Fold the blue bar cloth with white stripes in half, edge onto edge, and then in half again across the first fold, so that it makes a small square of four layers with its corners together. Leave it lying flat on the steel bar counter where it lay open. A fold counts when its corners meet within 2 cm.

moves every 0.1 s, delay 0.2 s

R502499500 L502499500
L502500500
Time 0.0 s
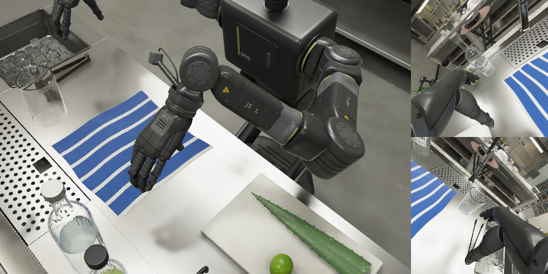C551 R417669483500600500428500431096t515488623i521606624m504606625r487607622l472604602e436665564 L475670369500600500572500569096t515512623i521394624m504394625r487393622l472396602e561659369

R501500500
Re502496503 L501500500e502497501
Re504492505 Le504495501
Re505489507 Le505492502
Re505489507 L502502500e505494502
Re506486508 Le505490503
Re507484509 Le507491502
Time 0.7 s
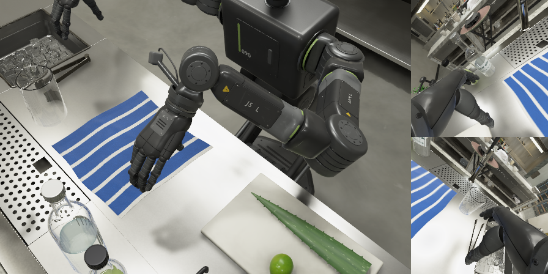C551 R417669483500600500428500431096t515488623i521606624m504606625r487607622l472604602e437663566 L475670369500600500572500569096t515512623i521394624m504394625r487393622l472396602e562657369

Re506484509 Le506490502
Re506484508 Le506490503
Re507482509 Le506487503
Re506482508 Le506489503
Re506481508 L502500500e506488503
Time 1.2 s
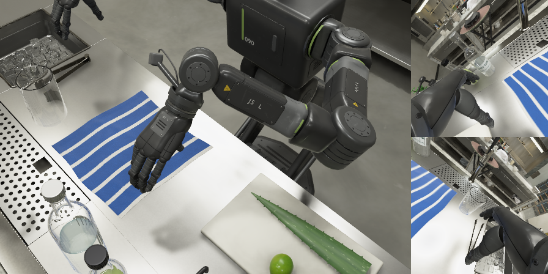C551 R417669483500600500428500431096t515488623i521606624m504606625r487607622l472604602e440656570 L475670369500600500572500569096t515512623i521394624m504394625r487393622l472396602e565652370

Re506480508 Le506487503
Re506479508 Le506486503
Re506479507 Le506486503
Re505479507 Le505485503
Re505480506 L502498500e505486502
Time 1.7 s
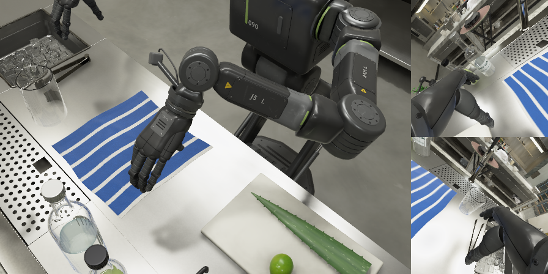C551 R417669483500600500428500431096t515488623i521606624m504606625r487607622l472604602e444647574 L475670369500600500572500569096t515512623i521394624m504394625r487393622l472396602e568646372

R502498500e504482505 Le504488502
Re503486503 Le503491501
Re502488503 Le502492501
Re502491502 Le502494501
R502497500 L501497500
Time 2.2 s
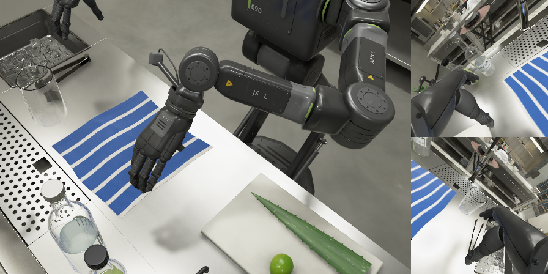C551 R417669483501600500428500431096t515488623i521606624m504606625r487607622l472604602e446637576 L475670368500600500572500569096t515512623i521394624m504394625r487393622l472396602e570639373

hold
hold
hold
hold
hold
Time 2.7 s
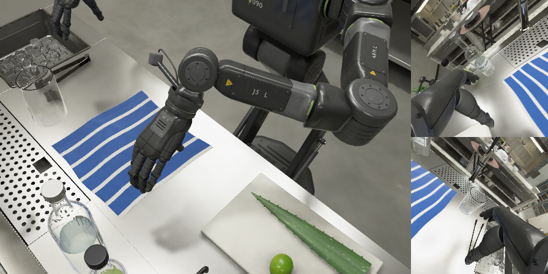C551 R417669483500600500428500431096t515488623i521606624m504606625r487607622l472604602e446635577 L475670368500600500572500569096t515512623i521394624m504394625r487393622l472396602e570638373

R503500494t500501500i500499500m500499500r500499500l500499500 L501501505t500499500i500501500m500501500r500501500l500501500
R505503486t500506501i500494501m500493500r500493500l500495503 L501505510t500494501i500506501m500507500r500507500l500505503
R508508476t500511501i500489501m500488500r500488500l500492504 L500510516t500489501i500511501m500512500r500512500l500508504
R510511470t500515501i500486501m500488500r500488500 L499514519t500485501i500514501m500512500r500512500
R511514464500500501500t500513500i500488500m500488500r500488500l501493503e485498468 L498518523t500487500i500512500m500512500r500512500l501507503
R512516460t500512500i500489500m500488500r500488500l501493503e485501464 L498520525500500501500t500488500i500511500m500512500r500512500l501507503
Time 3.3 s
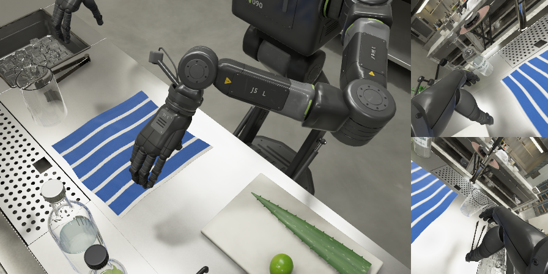C551 R419671476500600500428500431084t515497624i521596626m504597625r488597622l472598606e442636570 L475673373500600500572500569084t515503624i521404626m504403625r488403622l472402606e569640373

R513518458499500501500t500506500i500491500m500489500r500489500l500489502e486502462 L498523526t500498500i500499500m500503500r500506500l500508502
R513521458t500506500i500496500m500495500r500495500 L498525526t500489500i500504500m500502500r500506500l500509501
R512523460m500499500r500497500l500494500 L498527523t500498500i500502500m500502500r500502500l500502500
R512526462t500512499i500495499m500498499r500499500 L498528520t500497500i500504500m500505500r500503500l500503500
R511529465499501501500t500499500i500499500m500499500 L499530518499501500500i500504500m500505500r500502500
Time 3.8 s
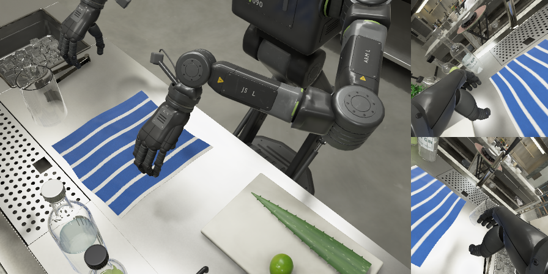C551 R423679459500600500428500431056t515511624i521582626m504582625r488582622l472585609e437636556 L473682384499600500572501569062t515490625i521413626m504414625r488416622l473414609e567644375

R511532467t500506500i500495500m500496500 L499531516t500488499i500506500m500502500
R509534472t500496500i500501500m500499500 L500532512t500499500i500501500m500501500
R507535477 L500531509500500501500i500500499m500501500e498514503
R505533484t500496500m500501500e501515481 L501527506i500499500
R504530491i500501500e501511489 L501522504
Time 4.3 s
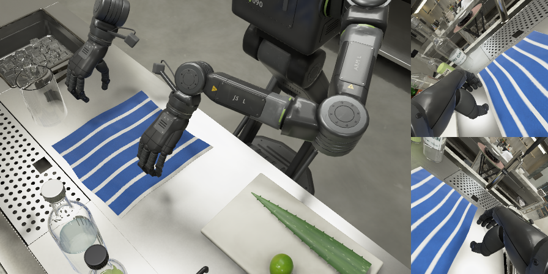C551 R427695442499600499427499432046t515517624i521578625m504579625r488581622l473583609e434643538 L472698392499600499573501568047t515481624i521421626m504419625r488419622l473417609e564652377

R503521496499500501500 L501515502t500501500
R502515499 L501511501
R501507500 L501506500
R501502500
hold
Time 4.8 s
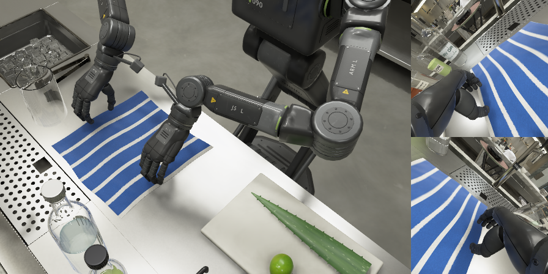C551 R428708437499600499427498432051t515513624i521580625m504580625r488581622l473583609e434649533 L472708393499600499573502569052t515486625i521420626m504420625r488419622l473417609e564657378

hold
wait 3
R502497500 L502497501
hold
hold
hold
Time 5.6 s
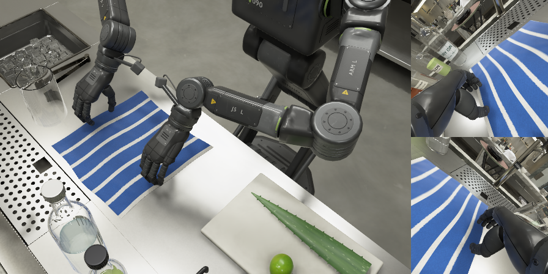C551 R428708437499600499427498432051t515513624i521580625m504580625r488581622l473583609e434649533 L472709394499600499573502568052t515486625i521420626m504420625r488419622l473417609e564657378

R501499501 L501500500
R500504501 L501504500
R500508501 L501509500
R500511501 L501511501
R501510500 L501510501
R501507501 L501507501
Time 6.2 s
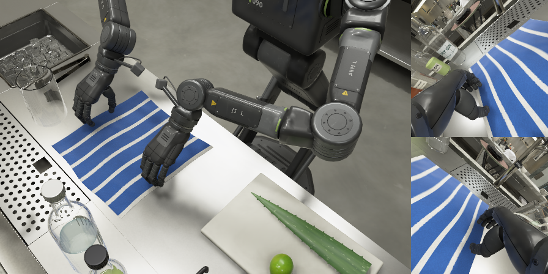C551 R428710437499600499427498432051t515513624i521580625m504580625r488581622l473583609e434650533 L472711393499600499573502569052t515486625i521420626m504420625r488419622l473417609e564658378

R501504501 L501505500
R501503501 L501504500
R501504500
R501505500
hold
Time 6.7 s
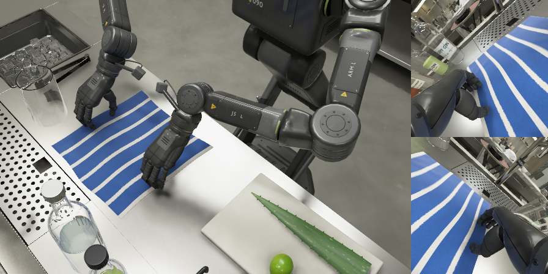C551 R428713437499600498427498432051t515514624i521580625m504580625r488581622l473583609e435652533 L472713394498600499573502568052t515487624i521420626m504420625r488419622l473417609e564660379

R501504501
Rt501503500i500497500m500498500r500497500l500497500 Lt500497500i500503500m500503500r500503500l500503500
R501503501i500498500m500499500r500494500l500494500 Li500502500m500501500r500506500l500506500
Rt501509500i500496500m500498500r500494500 Lt501490499i500505499m500502499r500506500l500506500
Rt501515499i500494500m500497500r500496500l500496500 Lt501484498i500507499m500504499r500504500l500504500
Rt501515498i500493499m500496499r500497500 Lt501485498i500507499r500503500l500503500
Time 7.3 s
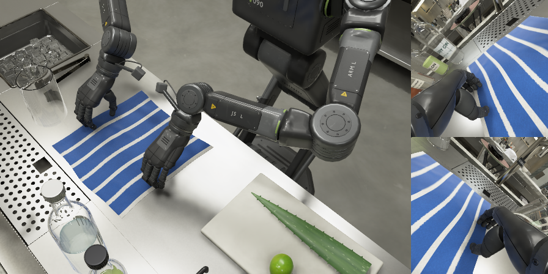C551 R429713437499600499427498432049t515514624i521578625m504579625r488577622l473578609e435652532 L472713394499600499573502569050t515486624i521422626m504421625r488423622l473421609e564660379

Rt501512498i500493499m500495499r500496500l500496500 Lt501489499i500506500m500505500r500504500l500503500
Rt501508498i500494499m500494499r500495500l500495500 Lt501493499i500506499m500505500r500505500l500505500
R501502501t500505499m500495500r500496500l500495500 L502503501t500495499i500505499m500505500r500505500l500505500
R501503501t500502500i500497500r500496500l500496500 Lt500499500i500503500r500505500l500505500
Rt500498502i500499501r500497500l500497500 L502503501t499503501
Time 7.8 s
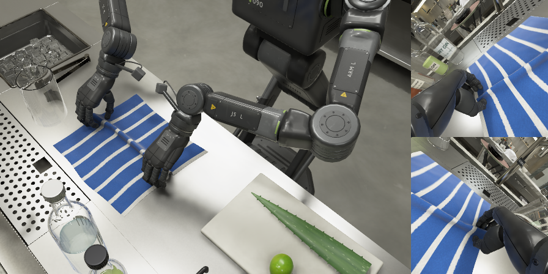C551 R428714437499600498427498432024t516532622i521569624m504572624r488571622l473573609e435652532 L472713393498600499573502569024t516468622i521431624m504428624r488429622l472427609e564660379

Rt500496502i500500501m500499501r500497500l500497500 Lt499504502i500500501m500501501r500503500l500503500
Rt499496502r500497500l500497500 L502504501t499505502r500502500
R502504502t499495501 Li500499501l500502500
Rt499495501i500501500r499500500l500501500 Lt500506501i500498500r500499500l500499500
Rt499492501i500503500m500501500r500504500l500504500 Lt500507501i500497500m500499500r500496500l500496500
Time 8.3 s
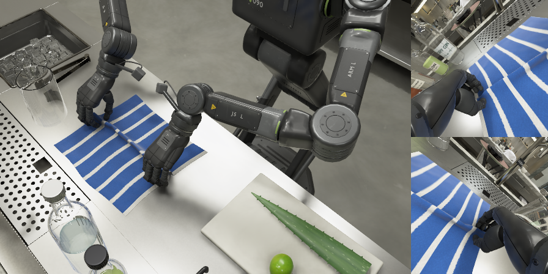C551 R428713437498600498427497432020t516533623i521567625m504569625r488565622l472567609e435652532 L472713393498600498573503569020t515468623i521434625m504431625r488435622l472433609e564660379

Rt499492502i500503501r500506500l500506500 L502504501t500508502i500496501m500498501r500494500l500494500
Rt499493502i500501501m500499501r500503500l500503500 Lt500505502r500498500l500498500
Rt500498501m500500501r500497500l500496500 Li500499500r500501500l500501500
R501504501t500504500i500497500m500498500r500495500 Lt500498500i500503500m500502500r500505500l500505500
Rt500503500r500495500l500495500 Lt500498500r500505500l500505500
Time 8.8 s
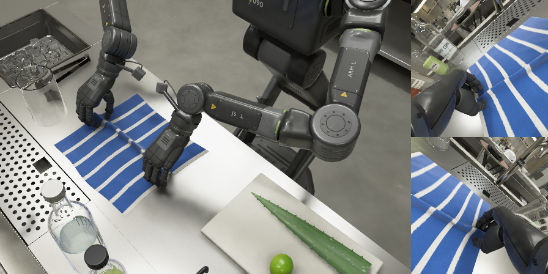C551 R428713437498600498427497432024t515530623i521568625m504569625r487568622l472570609e435652532 L472713394498600499573502568025t515470624i521431625m504430625r488431622l472429609e564660379

Rt500504499i500497499 L502504500t500497499
Rt500504499i500497499m500498499r500498500l500498500 Lt501492498i500505499m500503499r500502500l500502500
Rt501505499 Lt501492498m500503499
R501503502t501508498i500496499m500497499 Lt501492498i500505499r500501500l500501500
R501503502 L502503501t500494499i500504499m500502500r500502500l500502500
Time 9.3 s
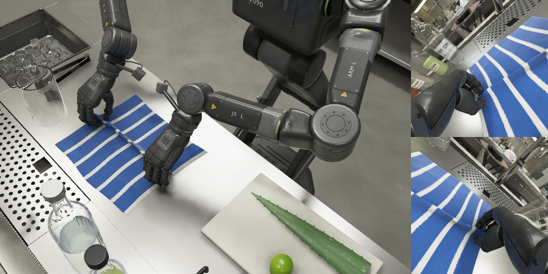C551 R428714437498600498427497432015t515535622i521564624m504567624r487563622l472565609e435652532 L472713393498600499573502568015t516465622i521436625m504434624r488437622l472435609e564660379

Rt500505499i500497500m500498500r500499500l500499500 Lt500495499m500502500
Ri500498500m500498500 L502503501i500503499m500502500r500502500l500502500
R502503501t500502500i500498500r500498500l500498500 L502503501t500497499m500502500r500502500l500502500
Rt500502500i500498500m500498501r500498500 L502504501i500502500
R502504502r500498500l500498500
Rt500503499i500498500m500498500r500498500l500498500 Li500502500r500501500
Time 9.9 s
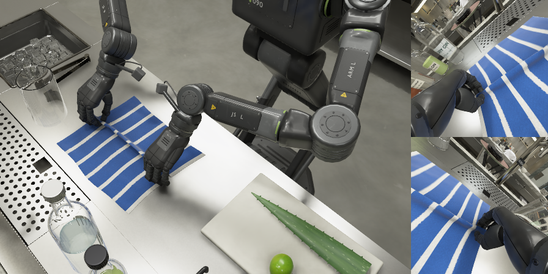C551 R428714437498600498427497432003t516543621i521559623m504562623r487561622l472563609e435652532 L472714393498600498573503568002t516457621i521441623m504438623r488440622l472438609e564660379

Rt500503499i500497500m500498500r500498500l500498500 Lm500501501l501501500
Rr500498500 Lt500497500
Rt500503499l501499500 Lt500497499i500502500r500501500
Rt500504499i500497499m500499500r500499500l501499500 Lm500501500l500501500
Rr500499500l500499500 Lt500496499i500503500r500501500
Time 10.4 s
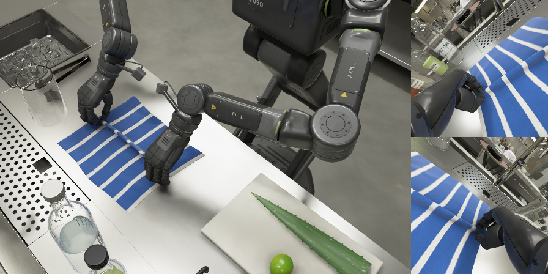C551 R428714437498600498427497432000t516543621i521558624m504560624r487558622l473560609e435652532 L472714393498600498573503568001t516457621i521442624m504440624r488442622l473439609e564660379

Rm500499500l500499500 Lr500501500l500501500
Rr500499500l500499500 Lm500501500l500501500
Rt500504498m500499500 Lt500495498i500503499m500502500r500501500l500502500
R502501501501500500500i500496499 L501502502500500500500i500504499r500501500
R503496500500500501500m500499500 L500497503499500501500r500501500
R503489499498500503500 L498489503498500502500
R500479498496500504500 L497480501496500504500m500502500r500501500
R497471497494500506500 L496472497494500506500
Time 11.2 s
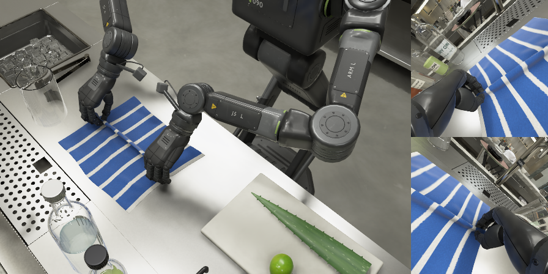C551 R429713437497600498427496432000t516544621i521557624m504559624r487556622l473558609e435652532 L472713394497600498573504568000t516456621i521442624m504441624r488443622l473442609e564660379

R494466493493500507500 L494468493493500507500
R491464489492500508500 L490464489492500508500t500495499l500501500
R485462484492500509500e498489497 L485462484491500509500i500505499e497484497
R481462481491500510500e498489495 L482464481491500510500r500501500e495484498
R479463478490500510500e499491492 L479465479490500510500t501494498m500502499l500501500
